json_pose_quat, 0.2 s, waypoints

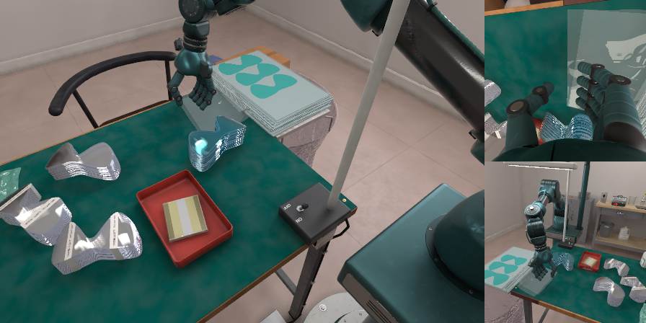R 732 196 65, 1 25 -97, -3 -97 -25, 36, tips 0 -28 144, 35 26 147, 12 26 147, -12 27 146, -35 26 147. Camera 52 489 559, 57 -40 -72, -58 -82 -1
{"arm": {"position": [0.732, 0.196, 0.065], "rotation": [0.127, -0.992, 0.018, -0.003], "gripper": 0.036, "thumb": [0.000, -0.028, 0.144], "index": [0.035, 0.026, 0.147], "middle": [0.012, 0.026, 0.147], "ring": [-0.012, 0.027, 0.146], "little": [-0.035, 0.026, 0.147]}}

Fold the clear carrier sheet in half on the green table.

{"arm": {"position": [0.730, 0.133, 0.073], "rotation": [0.042, -0.999, 0.018, 0.000], "thumb": [0.000, -0.028, 0.145], "index": [0.035, 0.026, 0.146], "middle": [0.012, 0.026, 0.146], "little": [-0.035, 0.026, 0.146]}}
